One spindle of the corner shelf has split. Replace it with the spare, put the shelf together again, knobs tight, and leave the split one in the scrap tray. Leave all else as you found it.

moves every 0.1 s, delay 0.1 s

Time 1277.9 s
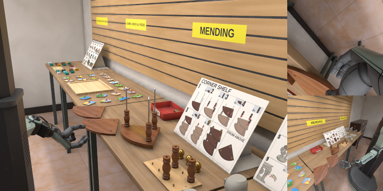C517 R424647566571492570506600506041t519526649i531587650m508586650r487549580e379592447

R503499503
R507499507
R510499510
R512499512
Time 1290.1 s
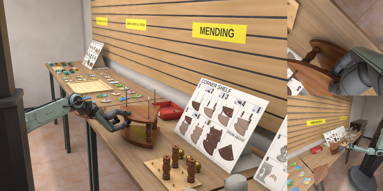C517 R481618546585491551508600504005t519542648i530566650m508567649r487551567e373593454

hold
hold
R499501500
R499502500
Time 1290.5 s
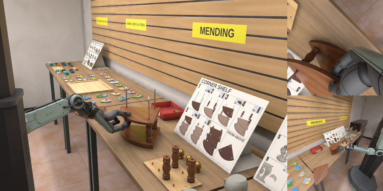C517 R481618546585491551508600504005t519542648i530566650m508567649r487551567e373593454

hold
hold
Rt504537483i496482492m498481490
Rt501514496i499494498m499493497
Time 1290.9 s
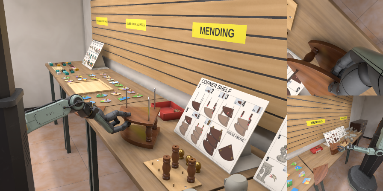C517 R481619546585491551508600504005t519542648i530566650m508566649r487551567e373593454

Rt500499500i501500500m499500500
Ri501501500m499501500
R500500500t500500499i500501500m500501500
Rm500501499
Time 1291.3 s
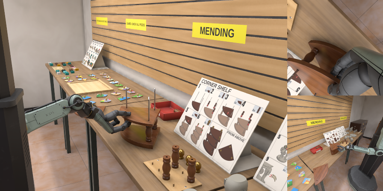C517 R481619546585491551508600504010t519539648i531568650m509568650r487551567e373593454

Rt500499499i500503499m500503499
Rt500495500i500508500m500508500r500499504
Rt501491501i500512500m500510501r500499506
Rt501490501i500512501m500511501r500499506
Rt500490500i500511500m500511500r500499507
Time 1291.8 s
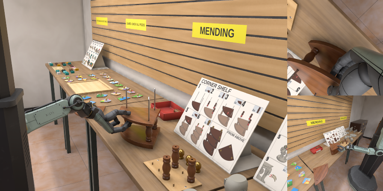C517 R481619546585491551508600504022t519534648i531576650m509576649r487550571e373593454

Rt500494500r500499506
Rt500497500r500499505
hold
Rr500499501
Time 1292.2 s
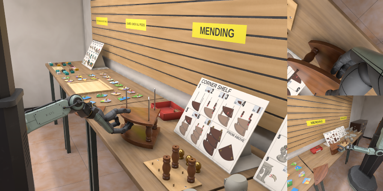C517 R481619546585491551508600504042t519525648i531586650m509586650r487549578e373593454

hold
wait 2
R492501494
R484501488500500501500
R480499483502503502500
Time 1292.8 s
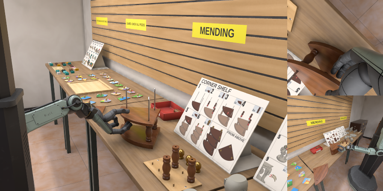C517 R479619544586492551507600504043t519525648i531587650m509586650r487548579e372592452

R481497481503505503500
R489497488502503502500
R498499496501501500500
hold
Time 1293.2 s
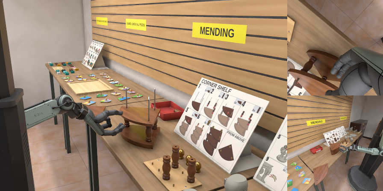C517 R472618538588493547504600507043t519525648i531587650m509586650r487548579e367591445

hold
R503496493504506503500t500498500i500502500m500503500
R506492487508511506500t500497500i500504500m500504500
R508491486510512507500i500503500
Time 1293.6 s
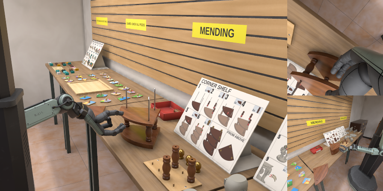C517 R474617535591494541502599511045t519524648i531588650m509588650r487548579e366591445

R509491487510512507500
R509491488510512506500
R508492488510513506500
R507492488510513506500
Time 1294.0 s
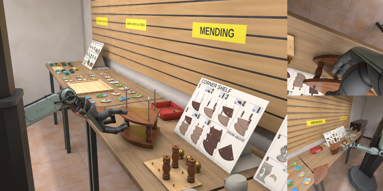C517 R478614529597499523495596527049t519522648i531590650m509590650r487548579e367591447

R506491488510512506500
R506492488510512506500
R505492488510512506500
R504493488510513506500
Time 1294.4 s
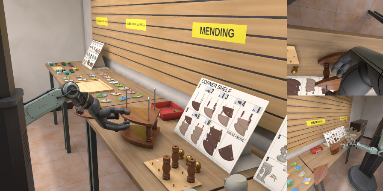C517 R481610522600506505492590542049t519522648i531590650m509590650r487548579e368592449

R503493488510513506500
R504493489510512506500
R505494489510512506500
R506496489510512506500
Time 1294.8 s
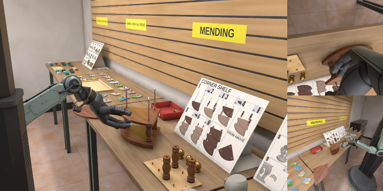C517 R482608516598517488493582558049t519522648i531590650m509590650r487548579e370592452

R507497490510512505500
R508498491510513505500
R508500492510513505500
R509501492511513505500
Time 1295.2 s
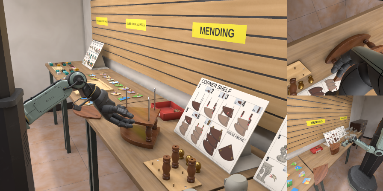C517 R485607511592528473499571570049t519522648i531590650m509590650r487548579e372593455

R509502492510512505500
R510503492510512505500
R512503492510513505500
R513502492510513505500
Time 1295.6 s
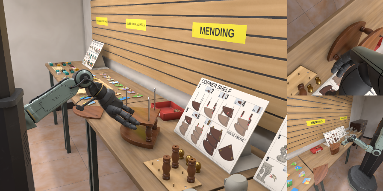C517 R489609507583541461508559580049t519522648i531590650m509590650r487548579e376593459

R514501492511512504500
R513503492511512504500
R514502492510513504500
R515502492510513504500
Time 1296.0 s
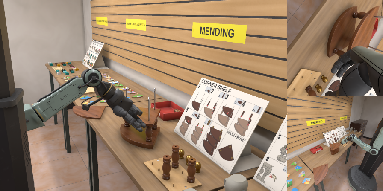C517 R495611503571553454521546586049t519522648i531590650m509590650r487548579e382593463

R516502491510513504500
R516502491510513504500
R516501491510512504500
R517500490510512503500
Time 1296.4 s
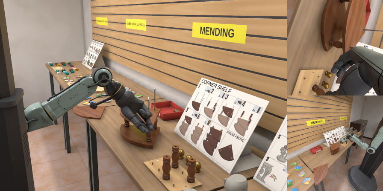C517 R502612499557565450536535587049t519522648i531590650m509590650r487548579e389592466

R516500489510513503500
R517499488510513503500
R517500487511513503500
R516499487511513503500
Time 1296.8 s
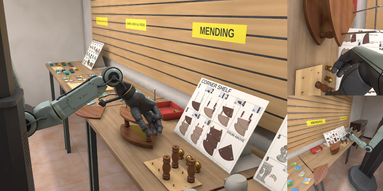C517 R509613494543576451552523582049t519522648i531590650m509590650r487548579e397591468

R515497487510513503500
R516496487510513503500
R516496486510513503500
R516496485510513502500
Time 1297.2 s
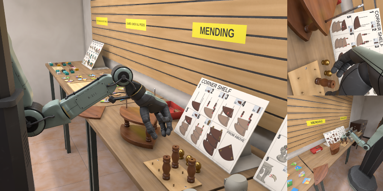C517 R515612489529585457567514573049t519522648i531590650m509590650r487548579e404590468

R516496486510513502500
R516495485510513502500
R516495484510513502500
R515495483510513502500
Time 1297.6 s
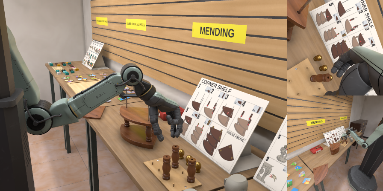C517 R522610483518593466580506559049t519522648i531590650m509590650r487548579e412587467

R515495482510513503500
R515493481510513502500
R515493480510514502500
R515493480510514502500
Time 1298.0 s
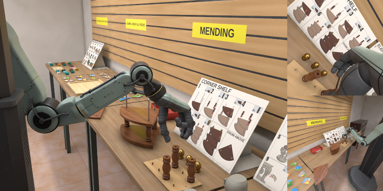C517 R529608475508597479591502542049t519522648i531590650m509590650r487548579e419585464

R515493479509513502500
R514494479509513502500
R515496479510513501500
R514508481508510501500
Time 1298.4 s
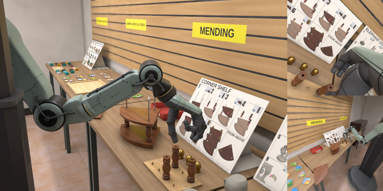C517 R535606466501600493597500523049t519522648i531590650m509590650r487548579e426581461

R513520485505507501500
R509524491502504500500
R505522496
R501513499
